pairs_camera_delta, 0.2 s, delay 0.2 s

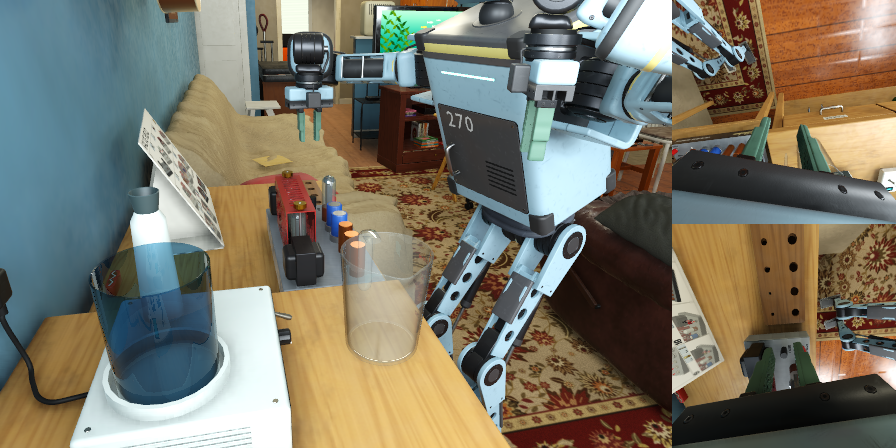R -68 -223 1172, -2 91 40, 93 -13 33, 27. L 281 -109 660, -1 92 40, -15 39 -91, 38. Base. Camera 496, 1 -92 -40

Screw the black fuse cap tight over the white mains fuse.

R: position x=-6 y=-65 z=+19 rotation rx=+0.2 ry=+0.1 rz=-0.3 | L: position x=+0 y=+0 z=+0
